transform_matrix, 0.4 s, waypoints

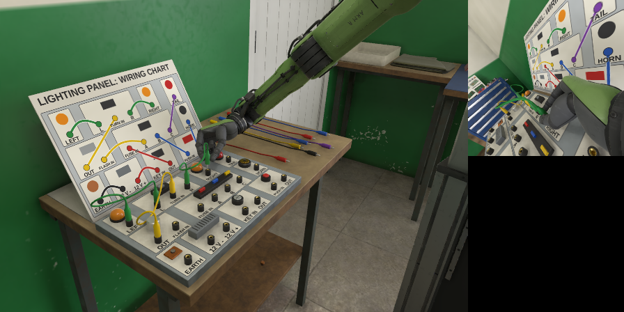R 212 -576 891, 66 65 -38, 70 -72 -3, 1, tips 14 36 124, 16 59 125, 7 45 62, -10 44 55. Camera 702 93 1332, -58 -67 -47, -76 65 1
matrix: 0.287 0.696 0.658 0.212 0.244 -0.718 0.652 -0.576 0.926 -0.027 -0.376 0.891; gripper: 0.001; thumb: 0.014 0.036 0.124; index: 0.016 0.059 0.125; middle: 0.007 0.045 0.062; ring: -0.010 0.044 0.055

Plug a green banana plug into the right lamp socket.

matrix: 0.287 0.692 0.662 0.212 0.245 -0.721 0.648 -0.576 0.926 -0.023 -0.377 0.889; gripper: 0.000; thumb: 0.015 0.044 0.122; index: 0.017 0.050 0.122; ring: -0.010 0.043 0.056
